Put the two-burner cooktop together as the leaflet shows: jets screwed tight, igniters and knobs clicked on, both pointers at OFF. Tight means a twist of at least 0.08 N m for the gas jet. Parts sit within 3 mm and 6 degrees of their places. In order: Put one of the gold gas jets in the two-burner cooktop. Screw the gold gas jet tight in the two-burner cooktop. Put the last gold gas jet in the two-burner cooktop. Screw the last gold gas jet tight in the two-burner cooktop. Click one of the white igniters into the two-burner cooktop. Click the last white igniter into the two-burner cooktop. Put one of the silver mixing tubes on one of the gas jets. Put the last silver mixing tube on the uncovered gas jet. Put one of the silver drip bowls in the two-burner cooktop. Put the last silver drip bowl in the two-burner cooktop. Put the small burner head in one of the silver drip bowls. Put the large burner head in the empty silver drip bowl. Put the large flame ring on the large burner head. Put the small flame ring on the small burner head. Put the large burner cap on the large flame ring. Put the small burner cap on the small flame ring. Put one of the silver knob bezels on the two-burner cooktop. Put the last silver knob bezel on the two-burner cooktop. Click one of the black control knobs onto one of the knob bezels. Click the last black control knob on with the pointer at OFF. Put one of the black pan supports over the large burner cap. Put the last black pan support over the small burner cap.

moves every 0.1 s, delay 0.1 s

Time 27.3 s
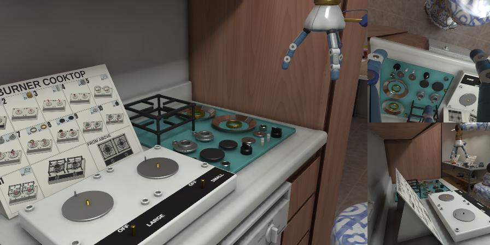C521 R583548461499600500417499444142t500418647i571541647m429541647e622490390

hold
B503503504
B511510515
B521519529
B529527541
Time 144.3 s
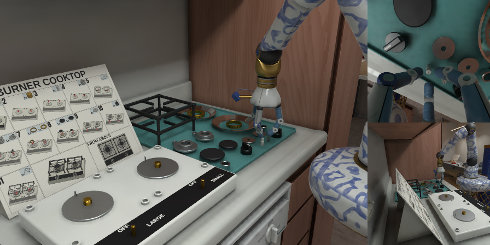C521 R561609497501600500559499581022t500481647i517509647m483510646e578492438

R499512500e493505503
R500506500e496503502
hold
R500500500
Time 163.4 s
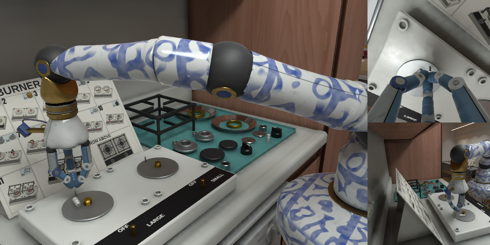C521 R438597409501600500559499581000t500493647i503503646m492502647e517532390

hold
R503501497t500515492i485490490m518491488
R505503494t500514492i486491491m517492489
R505505494i487491491
R503508496t500513493i487491491m516493490
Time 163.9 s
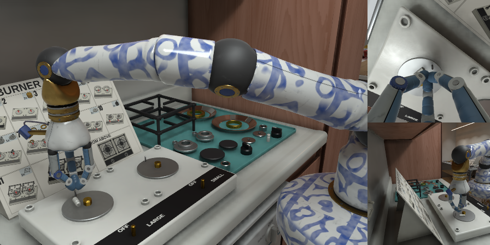C521 R440598407501600500559499581000t500493647i503503646m492502647e518530387

R502510499
R501511500i488491492
R501511500t500512493
R500510500t500511494i489492493m514493491
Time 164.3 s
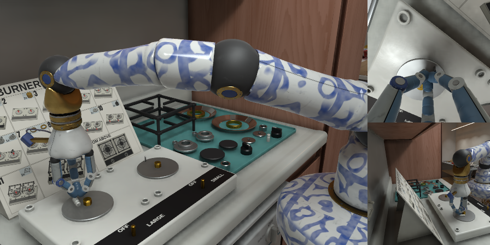C521 R441601407501600500559500581000t500494647i503504646m492503647e518531386

R500511500t500507497i494494496m509496495
Ri493493495m510495494
Ri493492495m510494494
Rt500507496m511495494
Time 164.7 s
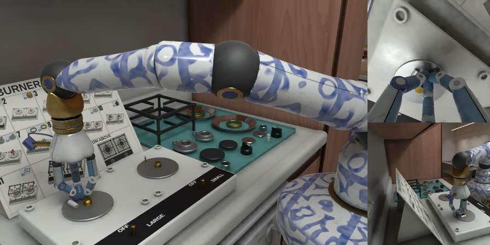C521 R441604407501600500559499581000t500494647i503505646m492504647e518531385

Rt500508495i492491494m512494493
Rt500509495i490491494m513494493
Rt500510495i489490493m514493492
Rt500511494i488490492m515492491
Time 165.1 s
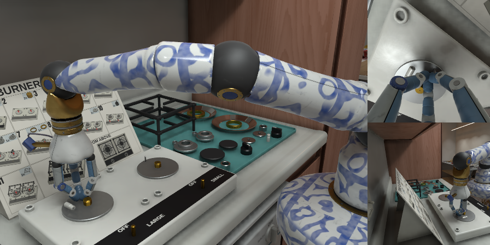C521 R441604407501600500559499581000t500494647i503505646m492503647e518531385

R499501500t500512494i487489491m516492490
R497499501t500512493i486489490m517491489
R495496503t500513492i486488489m519491488
R494493504t500514492i485487489m520490488
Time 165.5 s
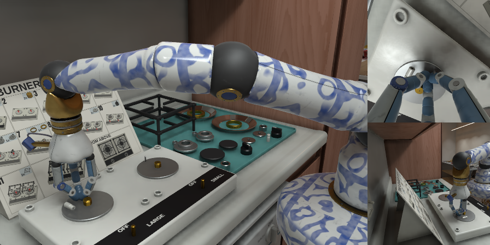C521 R440603408501600500559499581000t500495646i501506646m491503647e517532387

R495493505
R496496504
R497499502
hold
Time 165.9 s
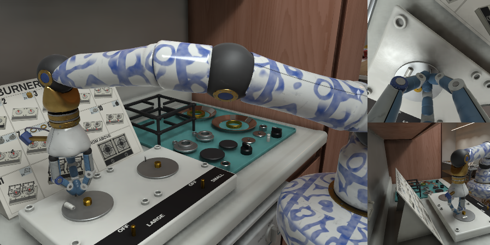C521 R439601409502600500559499581000t500495647i501506646m491502648e517533389

Rm520492487
R499501500t500513493i487487490m520492488
R501502498t500512493i488488490m519492488
R504503496i489488491m518493489
R505506495t500511493
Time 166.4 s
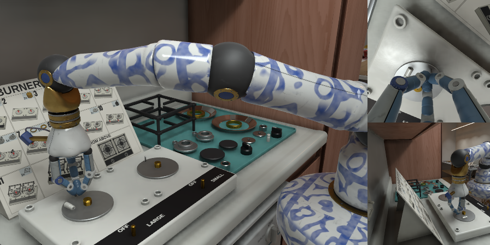C521 R440602408501600500559499581000t500494647i502506646m491502648e517531387

R504508497t500511494i489489491m517493490
R502510499m517494490
R500511499m516494490
R499514500i489490492m516494491
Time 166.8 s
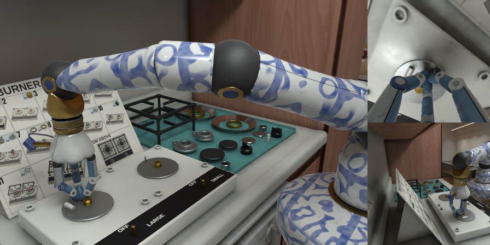C521 R441604407501600500559500581000t500494647i502505646m492502647e518531385

R499518500m515494492
hold
R499519500
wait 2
R499511500t500509495i491491493m514495493
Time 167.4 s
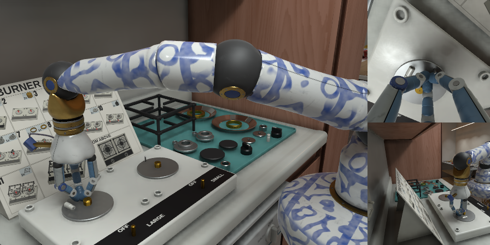C521 R441604407500600500559500581000t500494646i502505646m492502646e518531385

R499504500t500501498i499496497m506499497
R499494500t500490500i510502500m495505500e500501499
R500485500t500487500i514504500m491508500
R500478500i514504501
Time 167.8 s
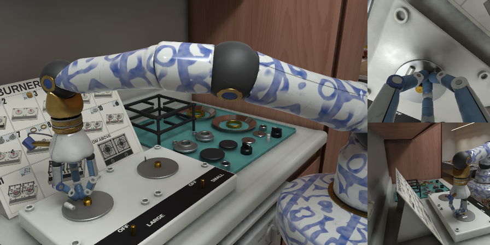C521 R441601407501600500559499581009t500486646i509507645m489505646e518531385

R499477501
R499482501i503501501
R500487501
R501493501
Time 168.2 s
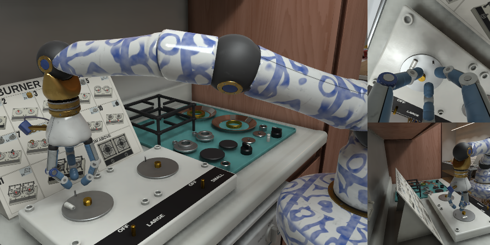C521 R441593407501600500559499581023t500481646i517510647m483510646e519528387

hold
R500500500
hold
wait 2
R500500495508501503500
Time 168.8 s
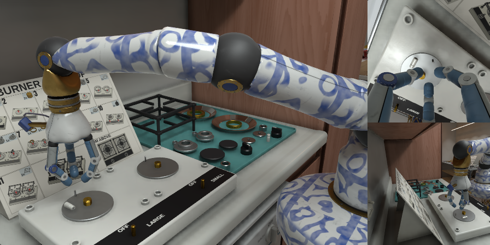C521 R441593407501600500559499581023t500481646i517510647m483510646e519528387

R499500489517502506500
R500503484527503510500
R500506484535503514500
R500506483537502515500e528527427
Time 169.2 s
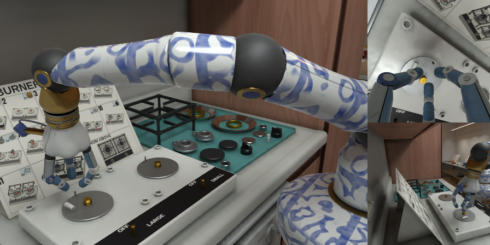C521 R440594404488593535564480574023t500481646i517509647m483510646e527528365

R499506483534502514500e524541439
R498509488523501510500e515535462
R498511493512500505500e507525481
R499507498
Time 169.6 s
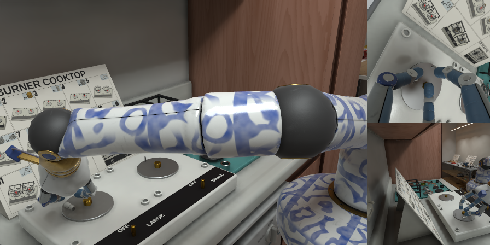C521 R439597400477573564569466564023t500481646i517509647m483510646e534542348

hold
hold
hold
R500504501
R500507501
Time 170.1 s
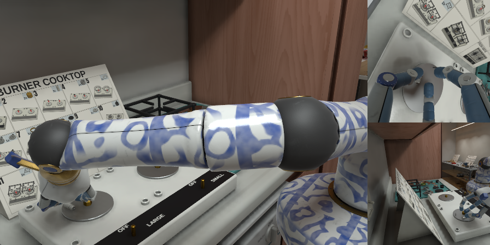C521 R439597399476572565569465564023t500481646i517509647m483510646e534543347

R500508501
R500508501
R500507500
R500506500
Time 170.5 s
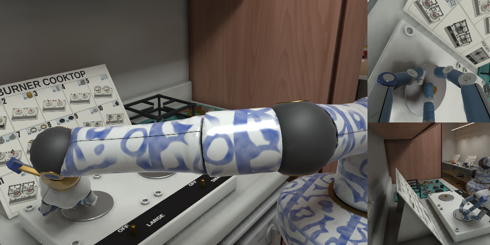C521 R438601400477572565569465564023t500481646i517509647m483510646e533545347

hold
hold
R500502501501500498500
R500502502501500496500t500502501i497499500m502499500
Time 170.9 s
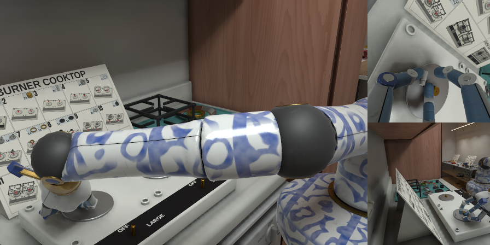C521 R438602400477572565569465564022t500481646i517509647m483510646e533545347

Rt500503501i495498500m504498500
R500503501t500503501
Rt500503501i495497500m504498500
Rt500503501i496497500m504497500
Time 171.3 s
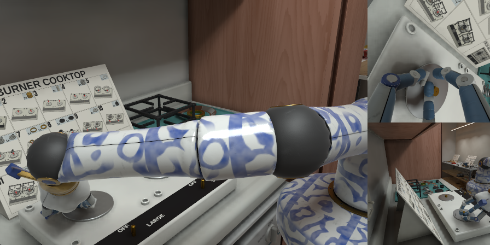C521 R438603400479573565568463563013t500487646i513508647m486508646e532546348

R500502501t500498501m502498500
Rt500500499i498498498m502497498
hold
Rt500502500i497499499m503497499
